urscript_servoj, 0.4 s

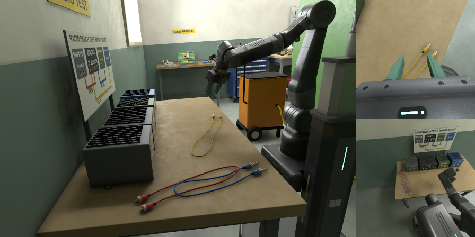R joints -88 5 101 -28 63 72, 225 376 165, 43 21 -88, 44 -90 0, 48. Torso joints 326. Base. Camera -857 632 414, 94 -6 -33, -9 -99 -6
servoj([-1.5295, 0.0940, 1.7552, -0.4876, 1.0916, 1.2584])
rq_move(143)
set_torso([0.326])
set_base([0.000, 0.000, 0.0000])

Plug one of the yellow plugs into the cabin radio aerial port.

servoj([-1.4766, 0.1848, 1.7305, -0.4606, 1.1422, 1.4580])
rq_move(157)
